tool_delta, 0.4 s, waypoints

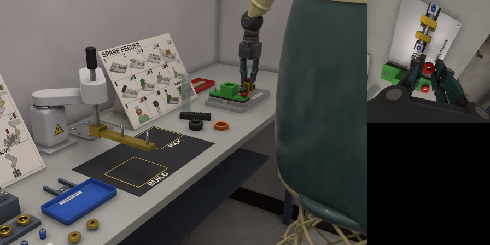R 265 495 1663, 0 100 0, 89 0 -46, 24. Base. Camera 1449, 0 38 92, 100 0 0

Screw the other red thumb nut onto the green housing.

R440405455500499449490 B500500500
